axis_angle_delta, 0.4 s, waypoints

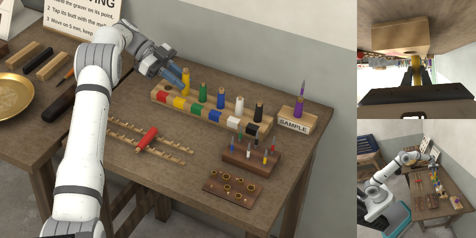R 624 -287 74, -62 -69 -37, 75 -66 -1, 20. Base. Camera -566 -135 1039, 73 -8 -68, -12 -99 -1

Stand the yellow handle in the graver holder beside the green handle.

position: 0.0 0.0 -2.2; rotation: 0.81 -0.51 -0.28 0.4; gripper: 1.2
base: -0.1 0.0 0.0
